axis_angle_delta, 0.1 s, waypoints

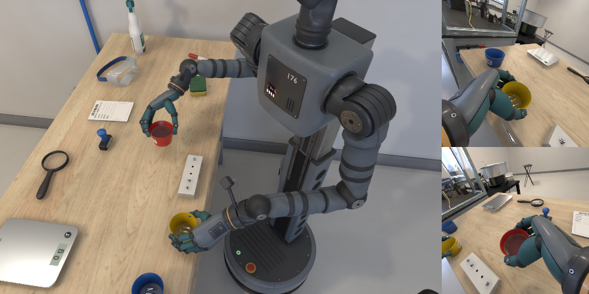R 329 -273 969, 37 64 -67, 88 -47 4, 65, tips 15 8 124, 21 87 125, 4 87 125, -12 84 122, -27 83 109. L 436 9 901, 28 -75 -60, -94 -34 0, 65, tips 16 -7 124, 21 -88 125, 4 -87 125, -12 -83 122, -27 -84 109. Camera 604 402 1718, -39 -52 -76, -80 60 0

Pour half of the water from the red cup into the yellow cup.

right position: 4.8 6.4 0.9; rotation: -0.18 -0.02 0.98 17.0; gripper: 5.0; thumb: 0.1 1.8 -0.1; index: 0.0 -1.1 0.0; middle: 0.0 -0.6 -0.1; ring: 0.0 -0.3 0.0; little: 0.0 0.0 0.0
left position: 0.0 0.0 0.0; gripper: 5.1; thumb: -0.1 -1.9 -0.1; index: 0.0 1.1 0.0; middle: 0.0 0.5 -0.1; ring: 0.0 0.2 0.0; little: 0.0 0.0 0.0
